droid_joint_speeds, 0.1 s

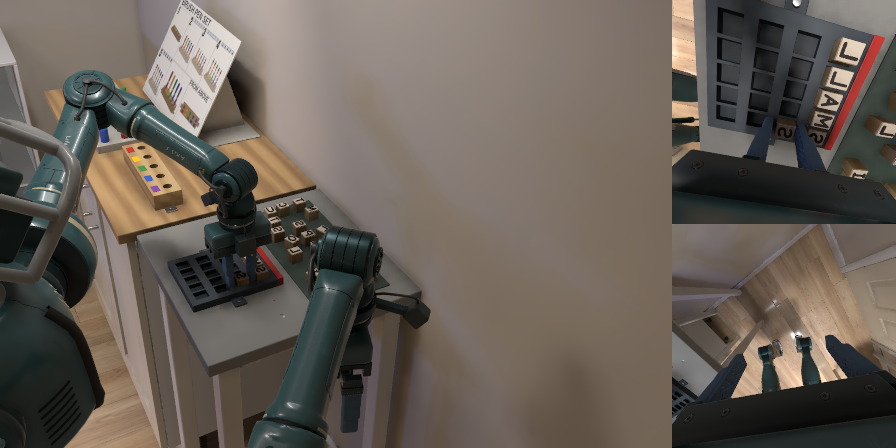R joints 101 18 -72 80 -83 113 -115, 478 -65 169, 0 0 -100, 0 -100 0, 110. L joints -19 115 14 122 -72 73 -32, 356 351 28, 0 0 -100, 93 36 0, 31. Torso joints 300. Base. Camera 359 -667 837, 14 82 -56, 99 -14 3

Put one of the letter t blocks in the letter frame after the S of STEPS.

[0.00, 0.00, 0.00, 0.00, 0.00, 0.00, 0.00, 0.00, 0.13, 0.02, 0.03, -0.04, 0.12, 0.14, -0.05, 0.72, 0.000, 0.000, 0.000, 0.00]
